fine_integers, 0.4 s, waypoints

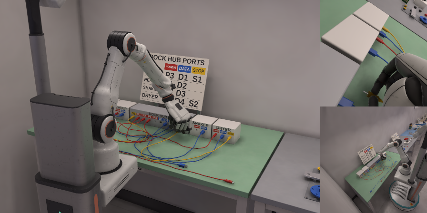R 582 -158 34, 11 18 -98, -16 -97 -20, 0, tips 24 54 154, 26 79 157, 9 64 89, -14 61 79, -31 59 72. Base. Camera -1066 -736 831, 87 36 -35, 38 -92 -1
58217,-15763,3426,-29342,2532,-1333,0,2406,5361,15398,2597,7880,15656,946,6401,8896,-1394,6053,7943,-3102,5936,7202,0,0,0

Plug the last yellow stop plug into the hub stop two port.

60630,-16041,3240,-28887,2942,-965,0,2738,7651,14070,3085,5671,14147,945,6395,8976,-1418,6082,7891,-3035,5889,7254,-7,-28,0
